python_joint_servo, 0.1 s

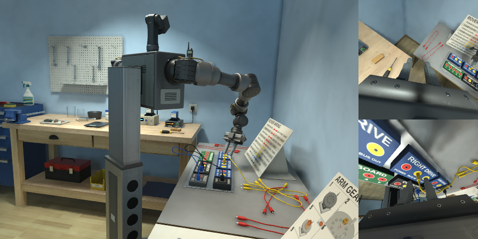R joints 84 15 -127 77 -73 30 -42, 421 -237 92, -56 -10 -82, 18 -98 -1, 29. L joints 124 81 -105 137 -61 -7 -57, 474 365 426, 64 -29 -71, -42 -91 0, 32. Torso joints 875. Base. Camera -670 -1163 513, 61 78 -16, 79 -61 3
right.servo_j([1.462, 0.263, -2.224, 1.340, -1.272, 0.522, -0.737])
right.gripper.move(0.029)
left.servo_j([2.171, 1.413, -1.827, 2.394, -1.070, -0.119, -0.992])
left.gripper.move(0.032)
torso.move(0.875)
base.move(0.000, 0.000, 0.000)

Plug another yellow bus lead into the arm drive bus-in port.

right.servo_j([1.520, 0.247, -2.222, 1.321, -1.320, 0.582, -0.768])
left.servo_j([2.171, 1.412, -1.827, 2.395, -1.071, -0.119, -0.990])
